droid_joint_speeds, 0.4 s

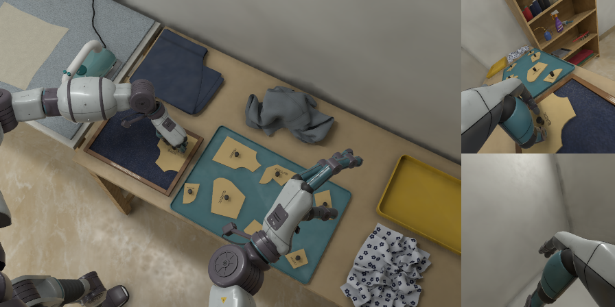R joints -26 126 44 123 -1 -53 92, 723 -220 1570, 94 -15 -31, 35 39 85, 119, tips 21 -14 152, 30 130 154, 6 130 154. L joints 27 53 -33 96 82 -59 -49, 578 308 834, 0 -1 -100, -42 91 -1, 19, tips 22 -30 153, 23 -84 154, 9 -54 83. Torso joints 569. Camera 395 -351 2489, 19 30 -93, 86 -52 1

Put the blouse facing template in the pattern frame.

[0.00, 0.00, 0.00, 0.00, 0.00, 0.00, 0.00, 0.00, 0.000, 0.000, 0.000, 0.000, 0.000, 0.000, 0.000, 0.000, 0.000, 0.00, 0.00, 0.00, 0.00, 0.00, 0.00, 0.00, 0.86, 0.000, -0.007, 0.001, 0.000, 0.003, 0.001, 0.000, 0.001, 0.015, 0.000]
